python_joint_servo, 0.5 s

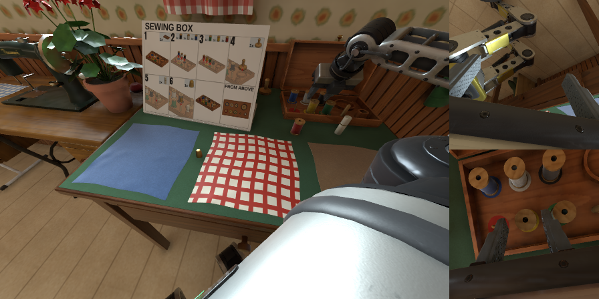R joints 77 112 -71 111 -106 72 48, 326 -600 859, 37 -37 -85, -70 -71 0, 45. L joints 69 119 -51 134 133 -94 -81, 191 334 893, -8 -36 -93, 97 -23 0, 110. Torso joints 231. Base. Head -35 46. Camera 106 -46 1105, 57 -40 -72, -57 -82 0
right.servo_j([1.342, 1.953, -1.243, 1.942, -1.854, 1.260, 0.834])
right.gripper.move(0.045)
left.servo_j([1.201, 2.069, -0.886, 2.338, 2.326, -1.642, -1.415])
left.gripper.move(0.110)
torso.move(0.231)
base.move(0.000, 0.000, 0.000)
head.move(-0.612, 0.803)

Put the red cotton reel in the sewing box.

right.servo_j([1.392, 1.990, -1.158, 2.175, -1.796, 1.425, 0.962])
right.gripper.move(0.057)
left.servo_j([1.201, 2.069, -0.889, 2.339, 2.325, -1.640, -1.416])
